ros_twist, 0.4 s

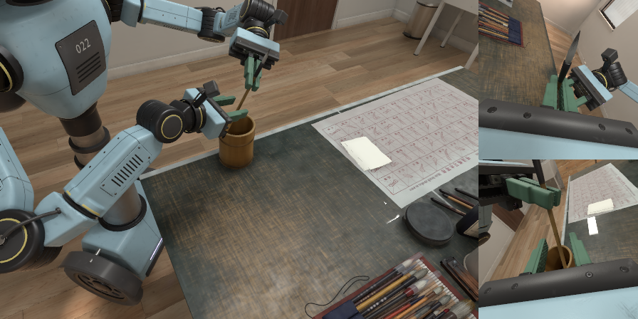R 485 13 1018, 46 83 -32, 82 -53 -22, 38. L 516 32 1077, 22 -90 -38, -84 -37 39, 6. Camera 653 -537 1449, -19 66 -73, 95 30 3

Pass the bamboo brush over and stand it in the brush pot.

right_twist: {linear: {x: -0.061, y: -0.112, z: 0.040}, angular: {x: 0.00, y: 0.00, z: 0.00}}
right_gripper: {position: 0.038}
left_twist: {linear: {x: -0.003, y: 0.038, z: 0.010}, angular: {x: 0.04, y: -0.12, z: 0.00}}
left_gripper: {position: 0.000}
